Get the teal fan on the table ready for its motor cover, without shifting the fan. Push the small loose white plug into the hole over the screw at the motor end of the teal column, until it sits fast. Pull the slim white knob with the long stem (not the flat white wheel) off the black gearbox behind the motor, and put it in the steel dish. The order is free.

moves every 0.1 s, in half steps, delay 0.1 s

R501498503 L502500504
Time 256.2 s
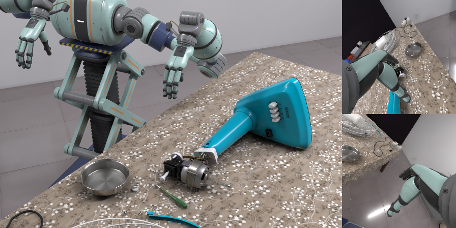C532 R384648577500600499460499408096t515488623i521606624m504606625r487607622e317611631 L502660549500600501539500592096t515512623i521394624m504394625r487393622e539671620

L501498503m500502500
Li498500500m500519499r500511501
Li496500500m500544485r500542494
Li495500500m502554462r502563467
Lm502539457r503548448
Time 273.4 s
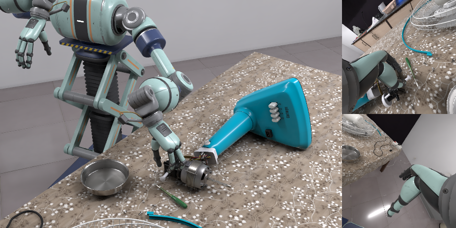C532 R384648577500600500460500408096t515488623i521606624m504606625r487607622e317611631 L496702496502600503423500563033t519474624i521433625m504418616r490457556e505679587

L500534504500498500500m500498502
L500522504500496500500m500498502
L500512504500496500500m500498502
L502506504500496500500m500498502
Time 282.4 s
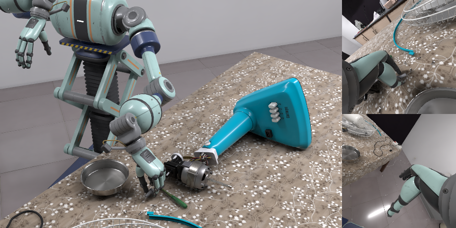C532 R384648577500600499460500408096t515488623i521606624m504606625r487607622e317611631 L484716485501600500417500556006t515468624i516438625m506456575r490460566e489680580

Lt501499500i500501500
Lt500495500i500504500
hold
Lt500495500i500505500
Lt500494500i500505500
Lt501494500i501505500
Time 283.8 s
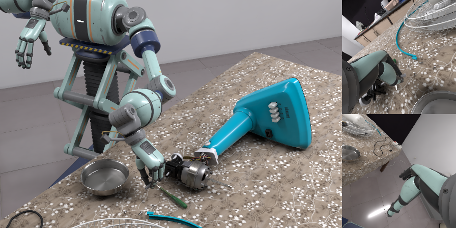C532 R384648577500600500460500408096t515488623i521606624m504606625r487607622e317611631 L484707485501600500417501556000t514463624i516445626m506456569r490460561e490678579

L502478504
L501492503i501509497m500500497r500499497
hold
Lt502491497m500500497r500499498
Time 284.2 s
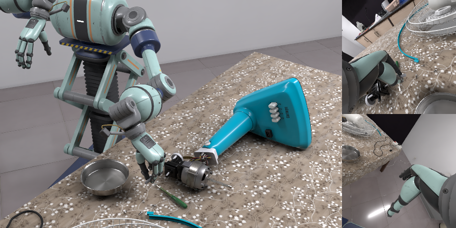C532 R384648577500600500460500408096t515488623i521606624m504606625r487607622e317611631 L484703485501600500417500556000t514463624i516444626m506456566r490459557e490676578

hold
hold
L479490511500498500500m500499498r500498499
L455482520
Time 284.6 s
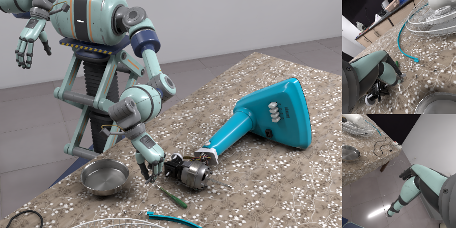C532 R384648577500600500460500408096t515488623i521606624m504606625r487607622e317611631 L483703486501600500417500556000t515463624i516444626m506455563r490458556e489676578

L437480528498502499500e467498489
L426484530498508499500
L422490533500514500500
L418496532502520501500
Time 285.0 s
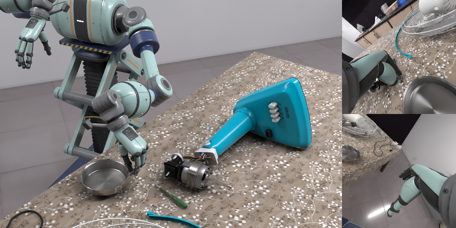C532 R384648577500600500460500408096t515488623i521606624m504606625r487607622e317611631 L467699492501600499420502561000t515463624i516444626m506455562r490456555e485678578

L421498532502522501500
L422502530501522503500
L437516528501518503500
L454530522500512500500
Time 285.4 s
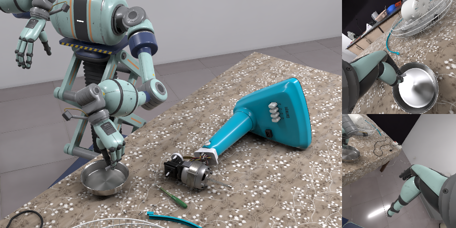C532 R384648577500600500460500408096t515488623i521606624m504606625r487607622e317611631 L452700497500600499430501571000t515463624i516444626m506455562r490456555e482681579

L474542512
L484548507
L492540505
L500528504e489502498
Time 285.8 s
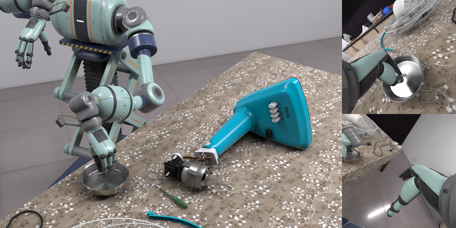C532 R384648577500600500460500408096t515488623i521606624m504606625r487607622e317611631 L446710499501600500432501574000t515463624i516444626m506455562r490456555e479687582

L502514504
hold
hold
hold
Lt501496499i501505499
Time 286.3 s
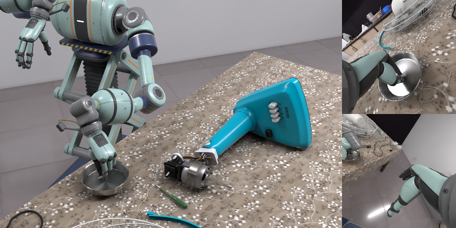C532 R384648577500600500460500408096t515488623i521606624m504606625r487607622e317611631 L446712499501600499432501574000t515463624i516444626m506455562r490456555e480687582

L501496503t500499500i500501500
Lt500501500i500499500
hold
Lt500501500i500499500
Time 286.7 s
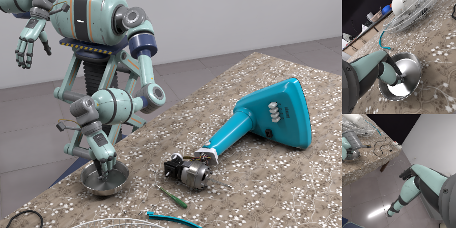C532 R384648577500600500460500408096t515488623i521606624m504606625r487607622e317611631 L446712499501600499432501574001t515465625i516443626m506455562r490456555e480687582

Lt500501500
Lt500505499i499495499m500500501
Lt500508499i499492499m500500502r500502504
Lt500510500i499489500m500502507r500503506
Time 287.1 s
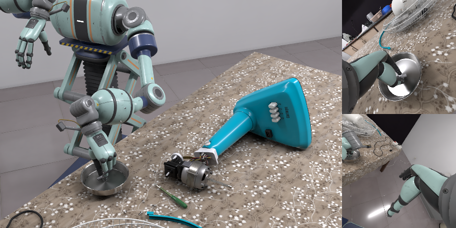C532 R384648577500600500460500408096t515488623i521606624m504606625r487607622e317611631 L446712499501600499432501574008t514469624i515438625m507455563r490457556e480687582

Lm500502508r500502507
Lm500500505r500501506
Lt501501500m500499504
Lm500500502r500500503
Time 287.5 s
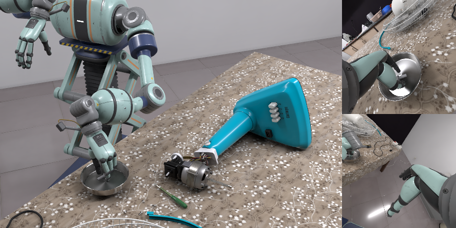C532 R384648577500600500460500408096t515488623i521606624m504606625r487607622e317611631 L446712499501600499432501574018t515476624i515430626m507456571r490460565e480687582

Lm500500502
Lm500500502r500500501
L501494503
L502482504
L503460502
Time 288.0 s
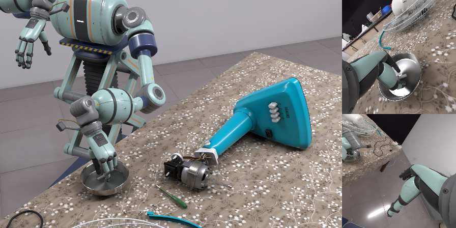C532 R384648577500600500460500408096t515488623i521606624m504606625r487607622e317611631 L446711499501600500432501574017t515476624i515430626m507456574r490459566e480687581

L501440503502502501500
L495426509
L489426514
L486434520
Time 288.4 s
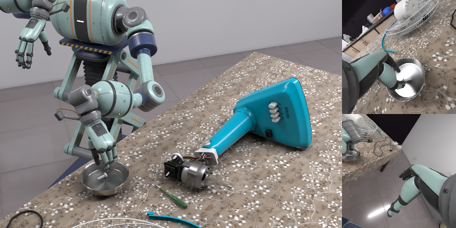C532 R384648577500600500460500408096t515488623i521606624m504606625r487607622e317611631 L446698500500600500433500574017t515476624i515430626m507456574r490459566e479681578

L483440520e487460478
L483446520e516432473
L490456517e531418475
L496470514e517438482
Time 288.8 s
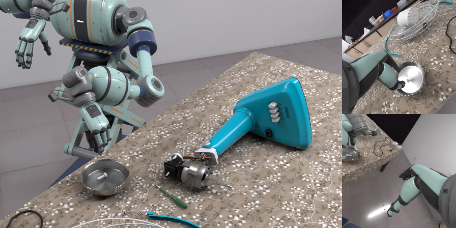C532 R383648577500600500460500408096t515488623i521606624m504606625r487607622e317611631 L442686503501600500433501574018t515476624i515430626m507456574r490459566e484669574

hold
hold
hold
L501498503
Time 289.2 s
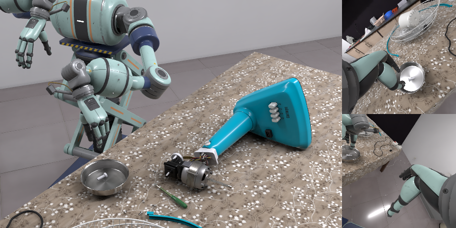C532 R384648577500600500460500408096t515488623i521606624m504606625r487607622e317611631 L441684504501600500433500574018t515476624i515430626m507456574r490459566e485666573

hold
hold
hold
hold
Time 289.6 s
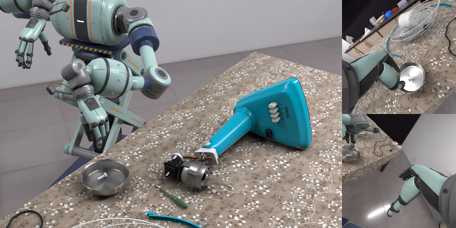C532 R384648577500600500460500408096t515488623i521606624m504606625r487607622e317611631 L441684504500600500433500574018t515476624i515430626m507456574r490459566e485666573

hold
hold
hold
hold
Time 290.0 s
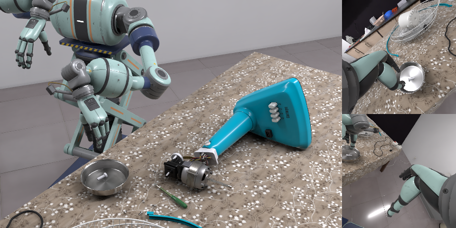C532 R384648577500600500460500408096t515488623i521606624m504606625r487607622e317611631 L441684504500600500433500574018t515476624i515430626m507456574r490459566e485666573

hold
hold
